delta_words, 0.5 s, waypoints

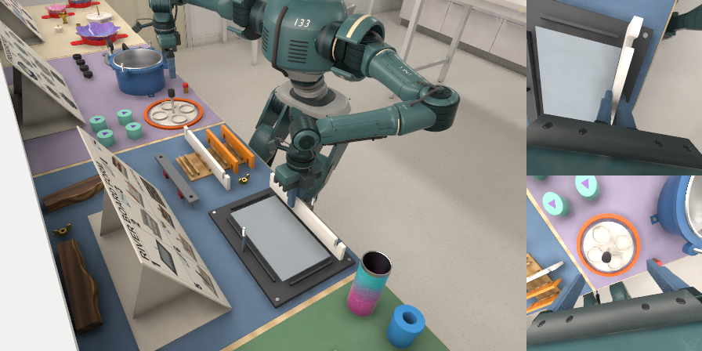R -292 562 1213, 0 100 0, -36 0 93, 110. L 113 674 701, 0 100 1, 84 0 54, 10. Base. Camera 733, 3 65 76, 100 -5 0

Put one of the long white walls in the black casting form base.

R right 0 L right 1 down 16 near 1 tipaway 0 close 9 B500500500
